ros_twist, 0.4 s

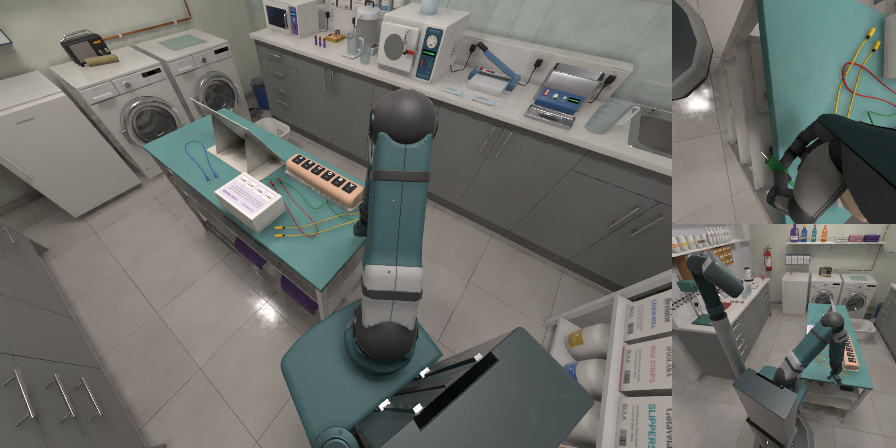R 380 -257 48, -10 -66 -75, 62 55 -57, 1, tips 17 34 107, 19 54 108, 7 45 63. Base. Head -31 53. Camera 4 135 812, 52 -31 -80, -51 -86 0

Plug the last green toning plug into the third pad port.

twist: {linear: {x: 0.007, y: -0.175, z: 0.076}, angular: {x: -0.37, y: -0.06, z: 0.28}}
gripper: {position: 0.000}
thumb: {thumb_x: 0.000, thumb_y: 0.000, thumb_z: 0.000}
index: {index_x: 0.000, index_y: 0.000, index_z: 0.000}
middle: {middle_x: 0.000, middle_y: 0.000, middle_z: 0.000}
cmd_vel: {linear: {x: 0.000, y: 0.000}, angular: {z: 0.000}}
head: {pan: 0.00, tilt: 0.00}
